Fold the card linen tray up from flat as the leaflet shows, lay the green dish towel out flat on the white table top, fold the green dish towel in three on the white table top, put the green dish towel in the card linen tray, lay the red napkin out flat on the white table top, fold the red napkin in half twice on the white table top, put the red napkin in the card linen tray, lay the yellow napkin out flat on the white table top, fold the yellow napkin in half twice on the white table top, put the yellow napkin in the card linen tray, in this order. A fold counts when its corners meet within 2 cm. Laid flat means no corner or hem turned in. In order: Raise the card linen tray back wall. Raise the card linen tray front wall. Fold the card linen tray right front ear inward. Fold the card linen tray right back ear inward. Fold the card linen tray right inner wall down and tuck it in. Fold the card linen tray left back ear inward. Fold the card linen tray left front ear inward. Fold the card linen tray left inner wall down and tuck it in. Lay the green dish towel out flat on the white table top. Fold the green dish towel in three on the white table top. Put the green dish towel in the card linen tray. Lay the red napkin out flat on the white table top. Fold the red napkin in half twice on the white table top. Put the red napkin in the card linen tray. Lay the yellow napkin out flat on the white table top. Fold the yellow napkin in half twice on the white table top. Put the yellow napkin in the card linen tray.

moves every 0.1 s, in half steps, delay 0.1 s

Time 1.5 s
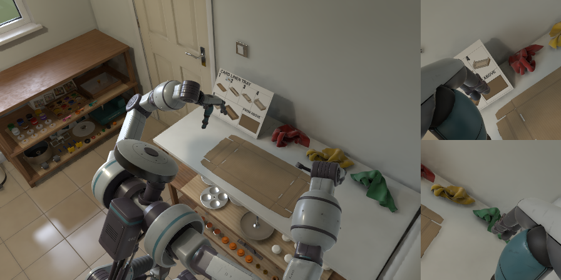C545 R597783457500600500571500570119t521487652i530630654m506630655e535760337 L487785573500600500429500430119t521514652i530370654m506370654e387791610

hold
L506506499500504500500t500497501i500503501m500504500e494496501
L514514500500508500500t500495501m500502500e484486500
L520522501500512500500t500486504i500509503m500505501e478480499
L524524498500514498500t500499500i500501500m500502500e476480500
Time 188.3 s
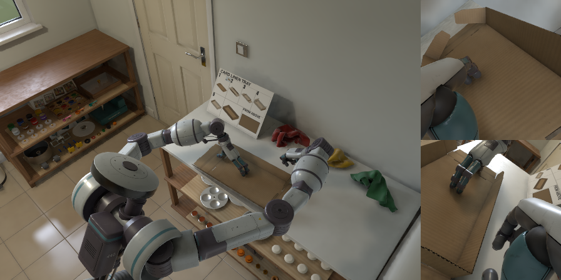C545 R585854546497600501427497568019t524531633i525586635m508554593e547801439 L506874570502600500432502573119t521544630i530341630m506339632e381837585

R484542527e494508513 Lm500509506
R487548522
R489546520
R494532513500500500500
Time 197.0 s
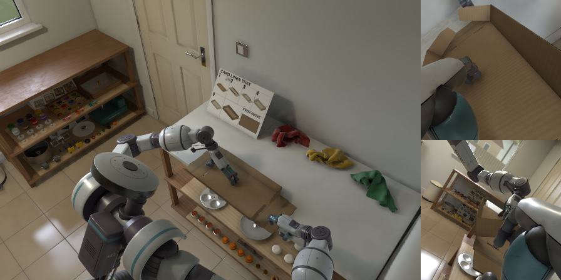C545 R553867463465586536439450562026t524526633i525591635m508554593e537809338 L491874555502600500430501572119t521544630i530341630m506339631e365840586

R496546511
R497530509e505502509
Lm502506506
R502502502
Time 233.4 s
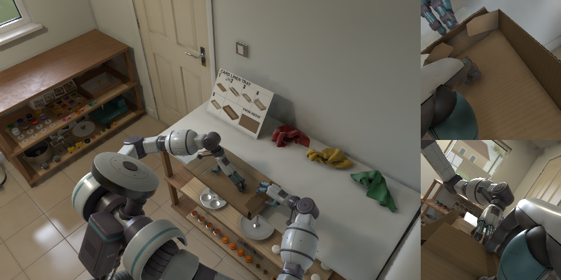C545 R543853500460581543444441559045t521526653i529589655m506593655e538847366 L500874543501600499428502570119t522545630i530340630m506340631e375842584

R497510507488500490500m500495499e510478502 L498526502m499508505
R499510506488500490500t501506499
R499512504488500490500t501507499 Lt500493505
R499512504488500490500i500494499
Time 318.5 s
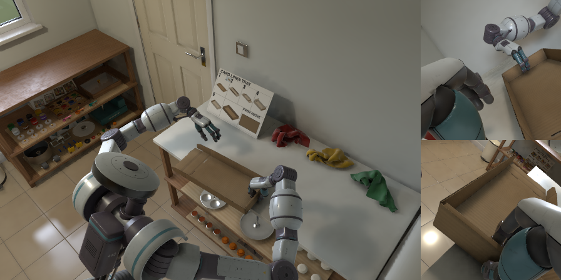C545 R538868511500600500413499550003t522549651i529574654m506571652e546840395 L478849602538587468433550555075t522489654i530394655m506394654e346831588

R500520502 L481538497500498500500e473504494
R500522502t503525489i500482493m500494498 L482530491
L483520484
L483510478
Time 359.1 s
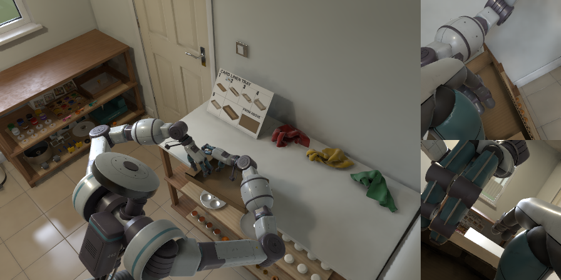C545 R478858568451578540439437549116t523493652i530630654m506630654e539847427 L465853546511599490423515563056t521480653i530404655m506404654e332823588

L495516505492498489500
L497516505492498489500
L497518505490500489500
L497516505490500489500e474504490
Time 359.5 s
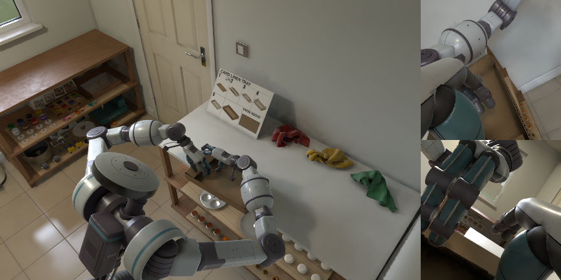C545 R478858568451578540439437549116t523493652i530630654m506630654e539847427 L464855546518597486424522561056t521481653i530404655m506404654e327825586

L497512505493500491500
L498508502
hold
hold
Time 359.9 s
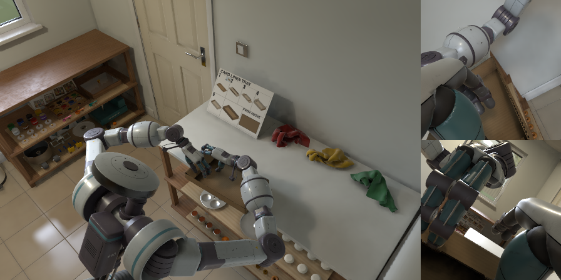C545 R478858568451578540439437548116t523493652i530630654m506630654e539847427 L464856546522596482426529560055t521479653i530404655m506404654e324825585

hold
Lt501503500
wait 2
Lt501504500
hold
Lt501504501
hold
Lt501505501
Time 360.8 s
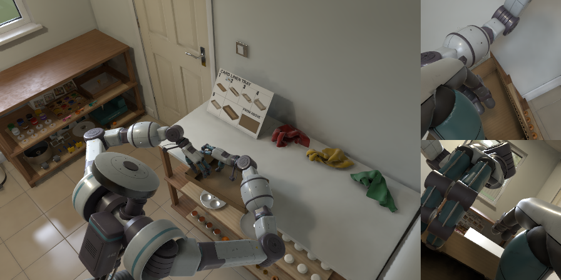C545 R478858568451578540439437549116t523493652i530630654m506630654e539847427 L464856546523596482426529560055t521479653i530404655m506404654e324825585

hold
R495508505500498502500t502502501i500496501m500496500
R493492507495496497500t502501500i500497501m500497500
R492476511493494491500t501503502i500495501m500495500
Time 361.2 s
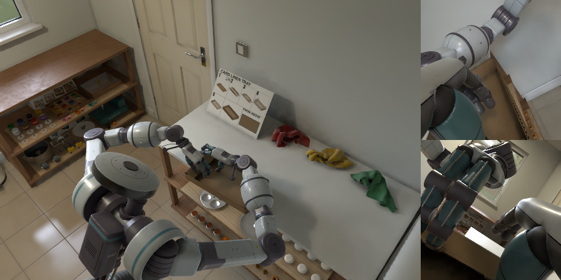C545 R477858568452578539438438549113t524494652i530627654m506628654e539847428 L464856546522596482426529560055t521479653i530404655m506404654e324825585

R492466513490494487500 Lt500505500
R492470513487494484500t498503502i500497500 Lt499504500
R492476515485492480500t497501500i500496500m500495500 L500502502500500500500
R492484515482492474500t497502499i500496500m500495500e508422551 Lt498503500
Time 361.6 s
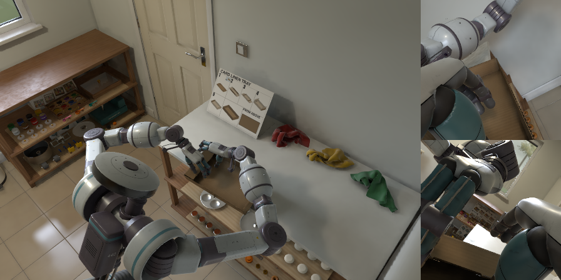C545 R476852571458586530430449550107t524497654i530623655m506624654e541837435 L464856546523596482426529560058t523482653i530404655m506404654e324825585

R493488519481494470500i500496500m500495500e504416556 Lt498502500
R489490520481494468500t499504499i500494499m500494500e499414559
R489492518479492469500t500504500i500492500m500495500e490418564 Lt497501500
R487494518479492469500t500507500i500491500m500493500e484422565
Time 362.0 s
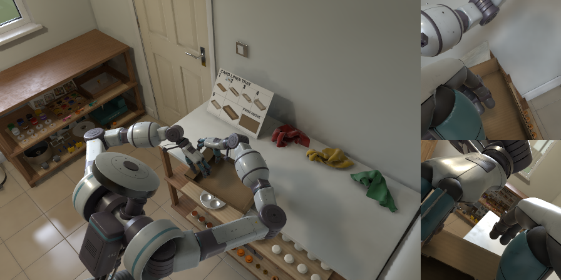C545 R475851574476596516419471552096t522500653i530615654m506617654e542821446 L464856546522596482425529560058t523482653i530404655m506404654e324826585

R485498519481494470500t500508500m500492500 Lt497501500
R483504521484498472500t500510500i500494500m500490500
R483510521486498474500t500511500i500495500m500489500 Lt498500500
R483516519488498477500t500511500i500494500m500489500
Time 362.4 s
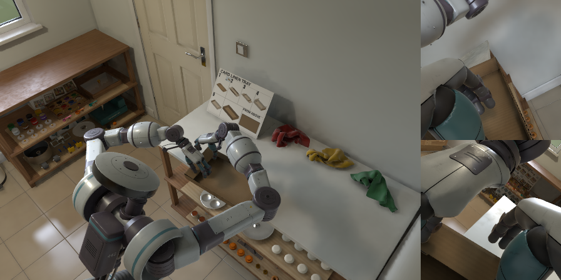C545 R473851577495600502414495551077t522510653i530607655m506607654e538808459 L464856546522596482425529560057t521481653i530404655m506404654e324826585

R486520514489498479500t500503500i500495500m500495500
R489522510491498483500t500502500i500494500m500495500
R495528505t500502500i500495500m500495500e487490518
R499526504497500496500t500503500i500495500
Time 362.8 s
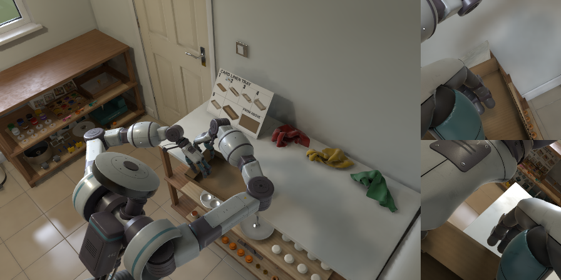C545 R470855579508600495414510549063t522516653i530600655m506598654e532802468 L464856547522596482425529560056t521481653i530404655m506404654e324826585

R500516502t500504500i500495500
Rt500504500
Rt500502500i500499500
Rt501510499i500494499m500496499
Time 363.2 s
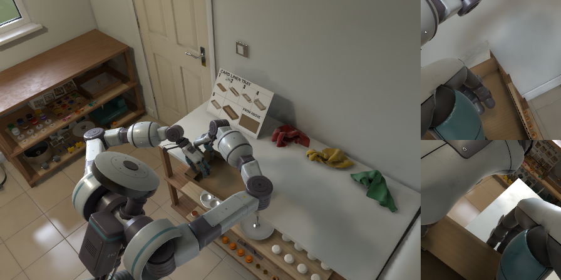C545 R470858579509599494414511549055t521519653i530595655m506595654e531802469 L464857547522596482425529560056t520480653i530404655m506404654e324825585

Rt501519497i500488498m500493499 Lt500501500
Rt501520497i500487498
Rt500497501i500503501m500503501 Lt501501500
hold
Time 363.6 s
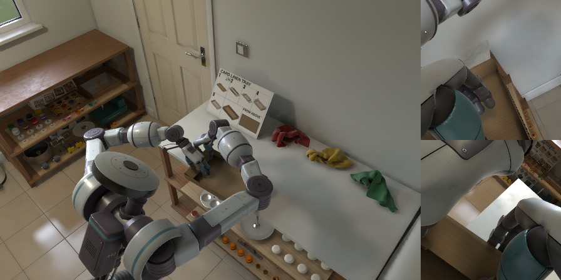C545 R470858579509599494414511550045t521525653i530591654m506589654e531802469 L464857547522596482426529560056t520480653i530404655m506404654e324825585

Rt500496500i500503500m499506501
Rt500496500m500502500
Rt500499500i500499500m500499500 Lt502501501
R500504500502500502500
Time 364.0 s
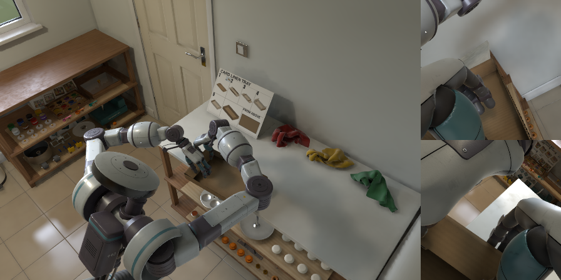C545 R470858579509599494414511549053t521521653i530594654m506595655e531802469 L464857547522596482426529560056t520480653i530404655m506404654e324825585

R502508500i499500500m500499500
R502510500503500504500t500504500i500497500m500498500
R502512500503500506500t500509499i500495499 Lt501502500
R502514500503500508500t501520497i500487498m500494499 L498494500
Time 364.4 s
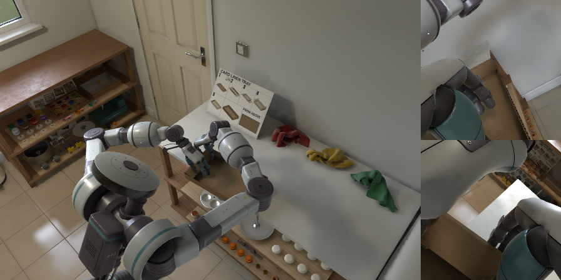C545 R470859579507600496414508550050t521522654i530593655m506592654e532803468 L464857547522596482426529560055t521480654i530404655m506404654e324825585

R502514502503500506500t503530493i500481496m500491498 L498482498497500496500
R502512502503500504500t503531491i500478495m500491497 L496470501495500495500
R500512500503500504500t503534490i500476494m500489497 L494466501495500495500
R500514500 L493468505495500495500t499500500
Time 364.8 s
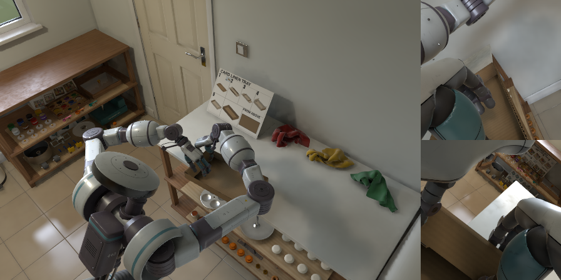C545 R470861580503600498413504550042t522527653i530590654m506588653e532807467 L463852546525595480426532560057t522481654i530404655m506404654e323824585

R500518500503500504500t503535489m500491498 L491470505495500495500
R500520502503500504500 L485470510495500495500t499499500
R500518502503500504500t502523492i499481495m500491498 L480470513
R500518502t501514496i499481495m500492498 L477472520495500497500
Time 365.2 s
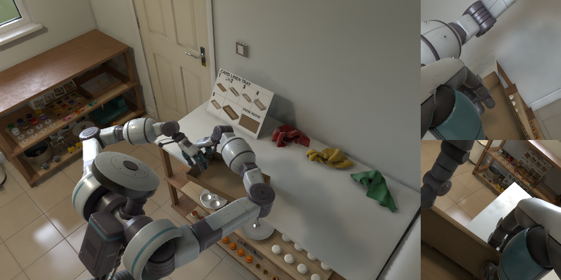C545 R470864580500600500414500550012t523547648i530580652m506580651e533810465 L461846548528593477427536559056t521481654i530404655m506404654e319823584

R500522502t501514496i499481495m500492498 L473478522495500495500
R501526504t501516495i500481494m501492498 L472484527495500495500
R501532504t502520493i500483495m501494499 L472488529
L474492530498500498500
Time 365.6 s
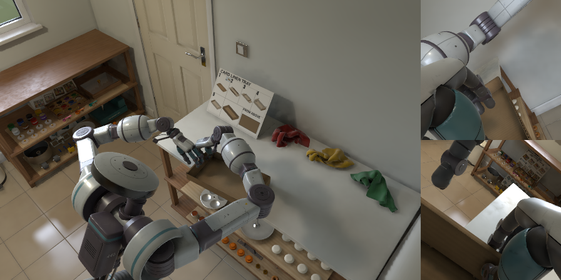C545 R469863580499600501414499551011t523545649i530577653m506576652e533811465 L455840552531592475429540558056t521480654i530404655m506404654e313820582

R503534504498498500500 L476496528498500498500
L483498523498500498500
R500534502
L501504508
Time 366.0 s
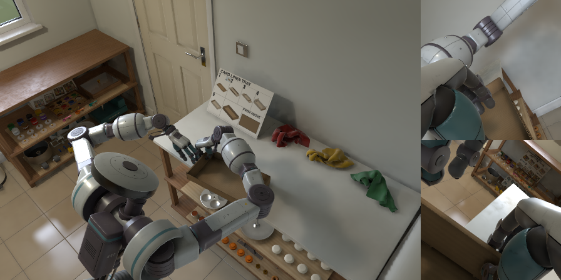C545 R469864581499600501414499550011t523546649i530578653m506577652e532811466 L451839556533591474429542557056t521480654i530404655m506404654e307817580

L503504506498500500500
hold
R500532502 L501502504
Le498492502
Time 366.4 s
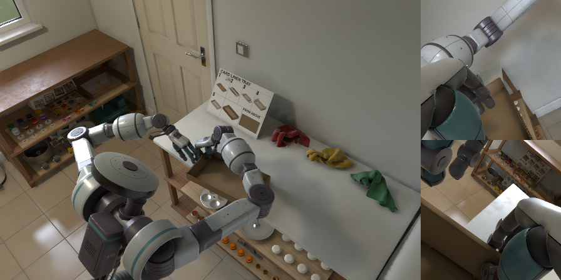C545 R469864581499600501414499550011t523546649i530578653m506577652e532811466 L451839556533591473429542557056t521480654i530404655m506404654e307817580

Re498506502
R500532502
hold
R500532502
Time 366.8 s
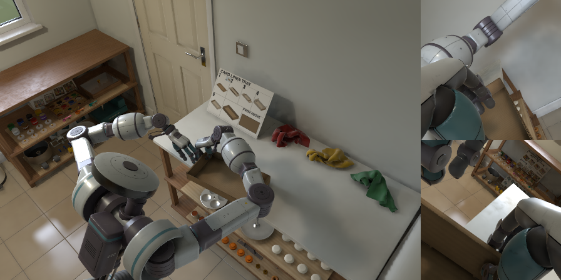C545 R469864581499600501413499550011t523546650i530578653m506577652e532810466 L450839556533591473429542557056t521480654i530404655m506404654e306816580

hold
hold
R500532502
hold
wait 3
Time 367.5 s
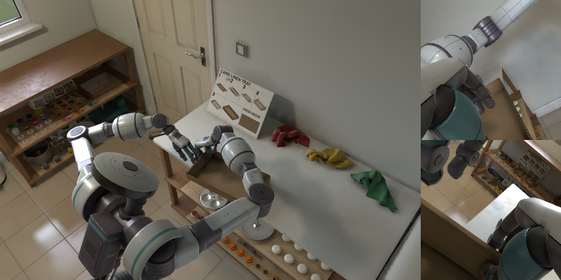C545 R469864581499600501413499550011t523546650i530578653m506577652e532811466 L451839556533591473429542557056t521480654i530404655m506404654e307816580

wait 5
L503504506
L503506508
hold
hold
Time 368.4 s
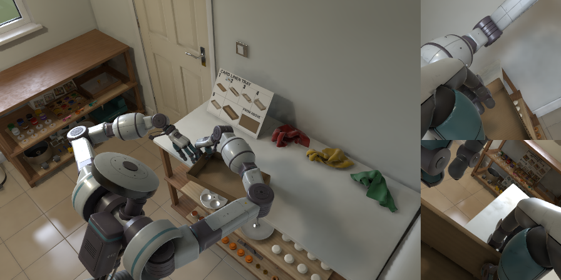C545 R469864581499600501413499550011t523546650i530578653m506577652e532811466 L451839556533591473429542557056t521480654i530404655m506404654e307816580

hold
R503504504500500500500
hold
Rt502522492i499480494m500492498
hold
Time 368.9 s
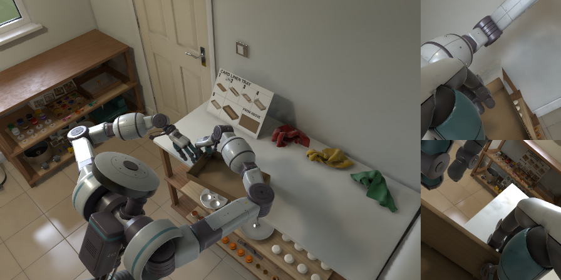C545 R469863582499600501414499550011t523546650i530578653m506577653e532811466 L451840557533591473429542557056t521480654i530404655m506404654e307816580

hold
Rt502523491m500492497
R500508500
R500502502
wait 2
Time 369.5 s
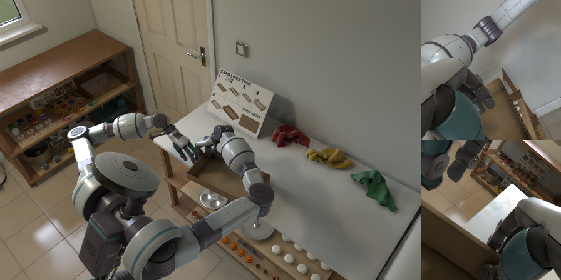C545 R469863582499600501414499550011t523545650i530577654m506576653e532811466 L451840557533591473429542557056t521480654i530404655m506404654e307816580

hold
R500500500
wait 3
R500502500
R500514498
R499530496t502521492i500483494m500494497
R499534494498498498500t501509497i500493498m500497499
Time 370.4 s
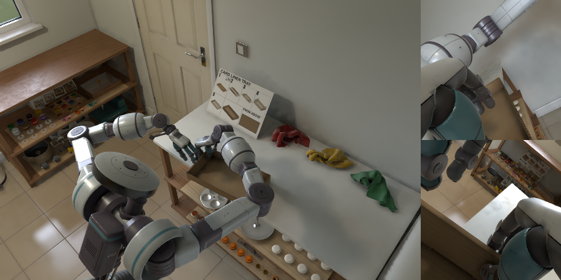C545 R469863582499600501414499550011t522545650i530577654m506576653e532811466 L451840557533591473429542557056t521480654i530404655m506404654e307816580

Rt500499500i500501500m500501500
hold
R502526498498500500500t501499500m500501500
Ri500499500
